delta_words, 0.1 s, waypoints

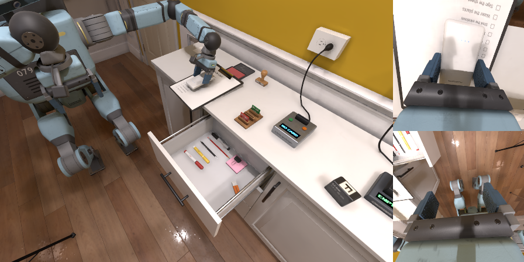R -331 333 389, 0 100 0, -79 0 -61, 94. L 15 550 787, -29 94 -21, -58 0 82, 67. Camera 818, -1 78 63, 100 2 0

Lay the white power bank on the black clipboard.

R right 0 L right 1 away 6 tipaway 0 close 10
